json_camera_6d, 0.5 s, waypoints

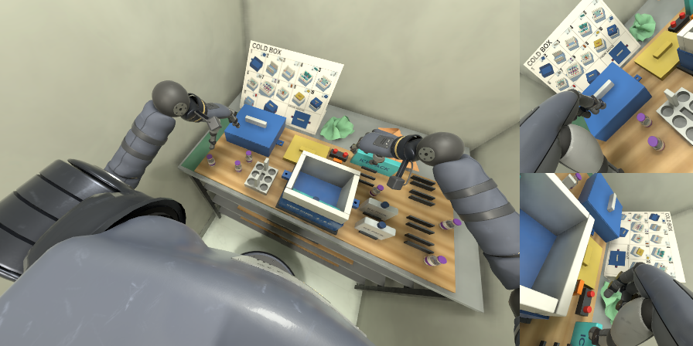R 342 -55 610, 25 23 94, -74 -59 34, 29, tips 15 16 125, 15 77 125, 6 43 73, -10 40 65, -21 39 59. L -115 -125 601, 0 50 87, -60 69 -40, 96, tips 15 12 123, 21 -106 124, 4 -106 125, -13 -107 122, -28 -104 102. Base. Camera 684, 0 -50 -87
{"right": {"position": [0.342, -0.055, 0.610], "rotation": [-0.629, 0.777, -0.021, -0.736, -0.587, 0.338], "gripper": 0.029, "thumb": [0.015, 0.016, 0.125], "index": [0.015, 0.077, 0.125], "middle": [0.006, 0.043, 0.073], "ring": [-0.010, 0.040, 0.065], "little": [-0.021, 0.039, 0.059]}, "left": {"position": [-0.115, -0.125, 0.601], "rotation": [0.798, 0.523, -0.299, -0.603, 0.690, -0.400], "gripper": 0.096, "thumb": [0.015, 0.012, 0.123], "index": [0.021, -0.106, 0.124], "middle": [0.004, -0.106, 0.125], "ring": [-0.013, -0.107, 0.122], "little": [-0.028, -0.104, 0.102]}, "base": [0.000, 0.000, 0.000]}

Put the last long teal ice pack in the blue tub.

{"right": {"position": [0.464, -0.078, 0.689], "rotation": [-0.416, 0.905, -0.090, -0.894, -0.389, 0.221], "gripper": 0.029, "thumb": [0.015, 0.016, 0.125], "index": [0.015, 0.077, 0.125], "middle": [0.006, 0.043, 0.074], "ring": [-0.010, 0.040, 0.066], "little": [-0.021, 0.039, 0.059]}, "left": {"position": [-0.114, -0.125, 0.601], "rotation": [0.798, 0.524, -0.299, -0.603, 0.690, -0.401], "gripper": 0.096, "thumb": [0.015, 0.012, 0.123], "index": [0.021, -0.106, 0.124], "middle": [0.004, -0.106, 0.125], "ring": [-0.013, -0.107, 0.122], "little": [-0.028, -0.104, 0.102]}, "base": [0.000, 0.000, 0.000]}
